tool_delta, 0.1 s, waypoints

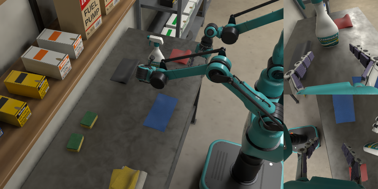R 287 1242 1272, -23 94 -25, -73 0 68, 81. L 38 1281 1348, 24 59 77, 95 -1 -30, 116. Camera 1399, -2 75 66, 100 2 0

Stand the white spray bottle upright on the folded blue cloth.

R500500500500500500500 L506497510500502501500
